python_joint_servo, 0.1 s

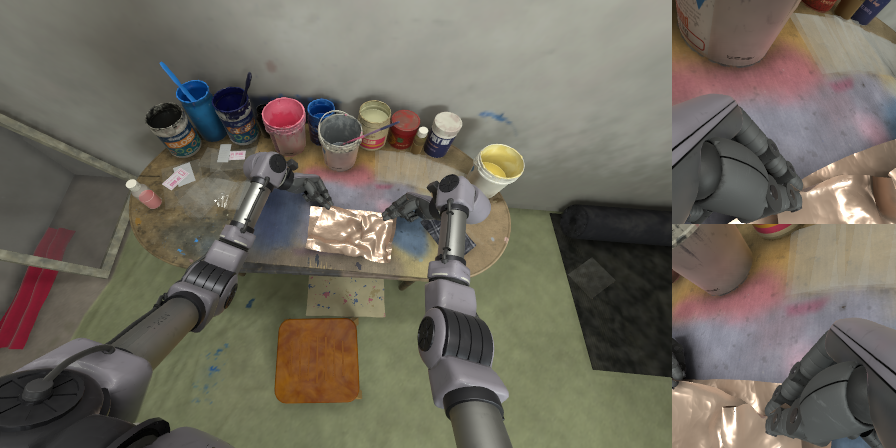R joints 47 -14 42 33 -82 19, 594 40 559, -57 64 -52, 80 29 -52, 0, tips 14 41 126, 21 50 125, 5 50 126, -12 43 56, -28 40 51. L joints 26 15 74 56 -82 27, 568 217 535, -27 -82 -51, -88 0 47, 0, tips 14 -41 125, 21 -51 126, 5 -47 125, -11 -40 64, -27 -37 57. Torso joints 157. Base. Camera 215 26 1248, 38 18 -91, 42 -91 0
right.servo_j([0.827, -0.245, 0.736, 0.570, -1.425, 0.324])
right.gripper.move(0.000)
right.move_thumb(0.014, 0.041, 0.126)
right.move_index(0.021, 0.050, 0.125)
right.move_middle(0.005, 0.050, 0.126)
right.move_ring(-0.012, 0.043, 0.056)
right.move_little(-0.028, 0.040, 0.051)
left.servo_j([0.446, 0.254, 1.286, 0.983, -1.423, 0.477])
left.gripper.move(0.000)
left.move_thumb(0.014, -0.041, 0.125)
left.move_index(0.021, -0.051, 0.126)
left.move_middle(0.005, -0.047, 0.125)
left.move_ring(-0.011, -0.040, 0.064)
left.move_little(-0.027, -0.037, 0.057)
torso.move(0.157)
base.move(0.000, 0.000, 0.000)

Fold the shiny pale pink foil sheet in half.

right.move_thumb(0.016, 0.055, 0.121)
right.move_index(0.020, 0.042, 0.122)
right.move_middle(0.005, 0.043, 0.122)
right.move_little(-0.027, 0.039, 0.051)
left.move_thumb(0.017, -0.065, 0.116)
left.move_index(0.020, -0.038, 0.121)
left.move_middle(0.005, -0.038, 0.120)
left.move_ring(-0.011, -0.040, 0.061)
left.move_little(-0.027, -0.038, 0.055)
